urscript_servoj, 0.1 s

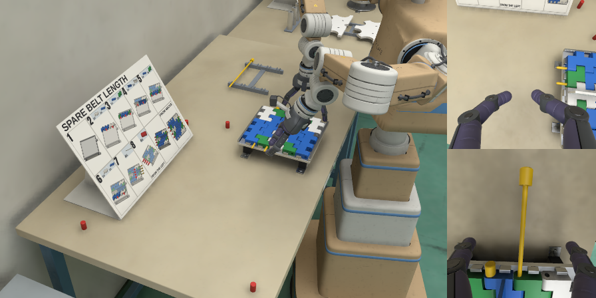R joints 102 -5 -108 105 -68 5 37, 289 -32 909, 0 1 -100, -96 29 0, 126, tips 0 -75 146, 0 73 147. L joints 121 53 -118 140 -67 -20 -105, 387 290 1003, 49 -7 -87, -13 -99 0, 28, tips 0 22 146, 0 -22 146. Torso joints 526. Base. Camera 384 1375 1830, 10 -78 -61, -99 -12 0
servoj([1.7741, -0.0941, -1.8906, 1.8289, -1.1861, 0.0867, 0.6399]) # right
rq_move(0) # right
set_thumb([0.000, -0.075, 0.146]) # right
set_index([0.000, 0.073, 0.147]) # right
servoj([2.1138, 0.9214, -2.0615, 2.4430, -1.1704, -0.3536, -1.8241]) # left
rq_move(199) # left
set_thumb([0.000, 0.022, 0.146]) # left
set_index([0.000, -0.022, 0.146]) # left
set_torso([0.526])
set_base([0.000, 0.000, 0.0000])

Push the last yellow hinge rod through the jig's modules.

servoj([1.7762, -0.0884, -1.8887, 1.8388, -1.1874, 0.0859, 0.6437]) # right
rq_move(3) # right
set_thumb([0.000, -0.068, 0.146]) # right
set_index([0.000, 0.067, 0.147]) # right
set_thumb([0.000, 0.023, 0.146]) # left
set_base([0.000, 0.000, -0.0002])
